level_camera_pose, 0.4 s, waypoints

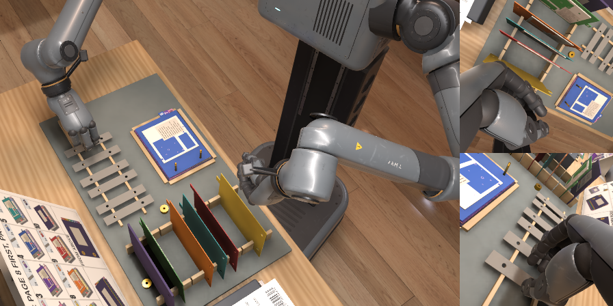R -279 1040 730, 0 100 0, 58 0 -82, 19, tips 17 29 124, 25 64 125, 6 64 124, -13 40 66. L 86 834 537, -30 36 88, 5 -92 39, 5, tips 17 -36 124, 24 -58 124, 6 -58 124, -14 -58 121. Camera 1091, 5 83 56, 100 -6 0
R430760433500600500558500418019t500500500i500500500m500500500r500500500 L521708384470536588505408539005t500500500i500500500m500500500r500500500

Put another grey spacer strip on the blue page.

R430765432500600500558500419018m500500501 Lt501499500i500501500
